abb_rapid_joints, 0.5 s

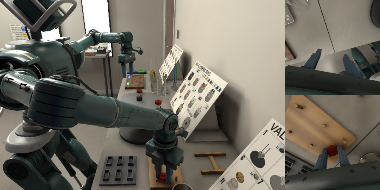R joints 100 48 -124 91 -83 63 -10, 490 -291 21, 0 0 -100, 76 -65 0, 28. L joints 134 76 -125 124 -77 92 14, 349 330 197, 0 0 -100, -51 -86 0, 62. Torso joints 411. Base. Camera 424 -774 505, 1 93 -37, 100 -2 -2
T_ROB_R: MoveAbsJ [99.7,47.7,-124.0,90.7,-82.9,63.2,-10.2], vmax, fine, tool0;
T_ROB_R: g_MoveTo 27.9;
T_ROB_L: MoveAbsJ [134.3,76.4,-124.6,123.7,-77.1,91.9,14.0], vmax, fine, tool0;
T_ROB_L: g_MoveTo 62.2;
Set_torso [410.9];
Set_base [0.0,0.0,0.0];

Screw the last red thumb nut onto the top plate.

T_ROB_R: MoveAbsJ [101.4,48.3,-123.4,91.7,-82.3,65.0,-11.1], vmax, fine, tool0;
T_ROB_R: g_MoveTo 17.3;
Set_base [-0.2,-0.1,0.0];
